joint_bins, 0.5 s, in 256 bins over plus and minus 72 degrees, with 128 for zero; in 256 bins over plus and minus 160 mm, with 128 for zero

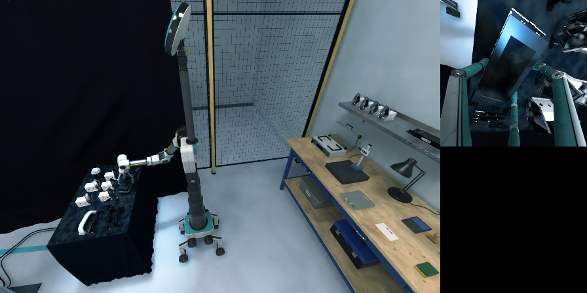R joints 33 14 -20 72 17 -87 25, 678 -292 851, 21 -4 -98, 96 -19 22, 99, tips 0 -69 204, 41 26 207, -43 27 206. Torso joints 515. Base. Camera -38 1108 2209, -14 -79 -59, -98 17 0

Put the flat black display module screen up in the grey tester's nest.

132 130 134 155 130 100 129 122 128 128 128 128 128 128 128 128 128 128 128 128 128
